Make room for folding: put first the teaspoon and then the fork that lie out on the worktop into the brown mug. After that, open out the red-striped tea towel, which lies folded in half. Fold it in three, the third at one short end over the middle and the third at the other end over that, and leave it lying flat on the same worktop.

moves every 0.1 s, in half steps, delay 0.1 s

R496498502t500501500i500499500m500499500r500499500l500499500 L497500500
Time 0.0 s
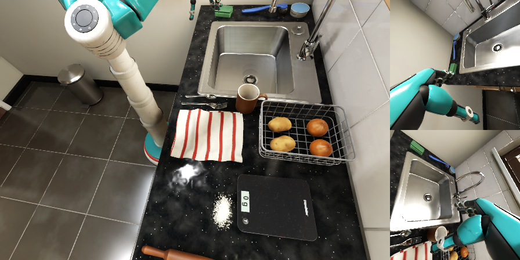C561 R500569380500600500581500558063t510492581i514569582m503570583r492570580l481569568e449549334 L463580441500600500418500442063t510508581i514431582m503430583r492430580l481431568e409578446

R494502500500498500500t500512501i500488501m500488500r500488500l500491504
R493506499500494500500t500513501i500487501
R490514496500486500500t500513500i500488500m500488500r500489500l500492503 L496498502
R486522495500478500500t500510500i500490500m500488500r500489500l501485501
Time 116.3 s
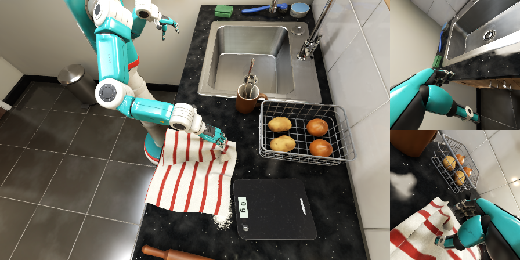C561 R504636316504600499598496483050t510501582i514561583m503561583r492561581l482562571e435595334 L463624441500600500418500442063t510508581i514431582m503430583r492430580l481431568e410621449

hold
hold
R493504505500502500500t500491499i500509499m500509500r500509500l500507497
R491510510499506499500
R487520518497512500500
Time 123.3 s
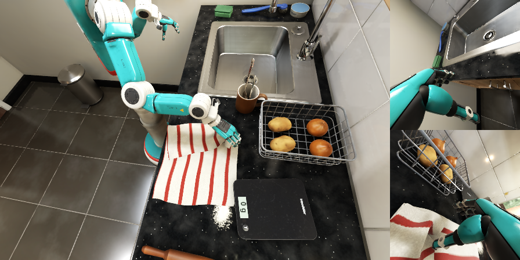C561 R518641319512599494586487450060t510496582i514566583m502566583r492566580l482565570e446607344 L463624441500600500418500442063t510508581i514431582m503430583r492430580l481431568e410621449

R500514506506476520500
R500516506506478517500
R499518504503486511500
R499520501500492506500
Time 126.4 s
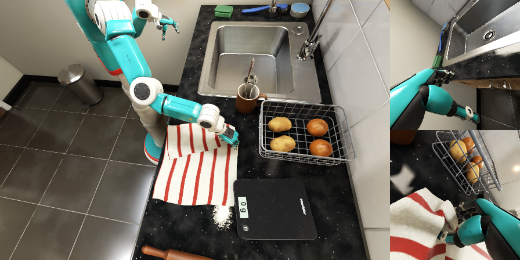C561 R519651321495600499595505470023t510509583i513542583m502543583r492543580l482559572e454603343 L463624441500600500418500442063t510508581i514431582m503430583r492430580l481431568e410621449

Rt500505500i500495500m500494500r500495500
Rt500506500i500495500m500494500r500495500
Rt500507500i500495500m500494500r500495500
Rt500507500i500495500m500494500r500495500
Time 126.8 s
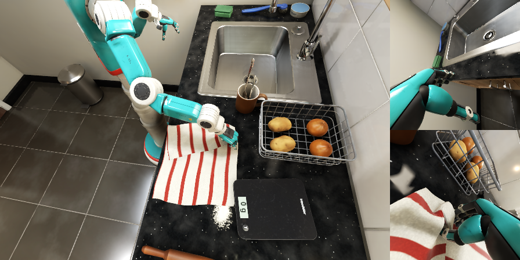C561 R519651321495600499595505470011t510515583i514536583m502536583r492537580l482559572e454603343 L463624441500600500418500442063t510508581i514431582m503430583r492430580l481431568e410621449

Rt500507499i500494499m500494499r500495500
Rt500507499i500494498m500493499r500495500
Rt500505499m500496499r500494500
R497498500t501507498i500497499m501498499l500498500
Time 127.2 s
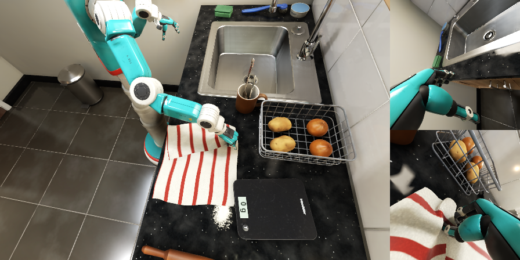C561 R519651321495600499595505470000t510520582i514531582m502530583r492532581l482559572e454603343 L463624441500600500418500442063t510508581i514431582m503430583r492430580l481431568e410621449

Rt501510497i500496498m501497498
Rt501510497
Rl500498500
hold
R499496501
Rl500498500
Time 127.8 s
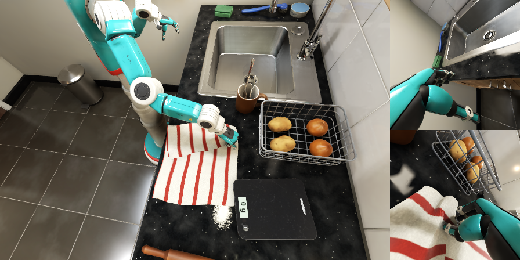C561 R519651320495600499595505470000t510521582i515530582m502531583r492528581l482556572e455603343 L463624441500600500418500442063t510508581i514431582m503430583r492430580l481431568e410621449

R499498501
hold
R500498500l500498500
hold
